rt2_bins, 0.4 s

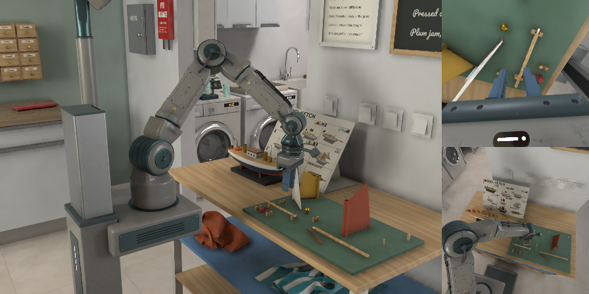R 481 -180 105, -2 6 -100, -93 -37 -1, 28. Camera -511 -1269 671, 53 80 -28, 84 -55 0

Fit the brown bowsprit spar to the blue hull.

0 111 60 119 124 128 54 190
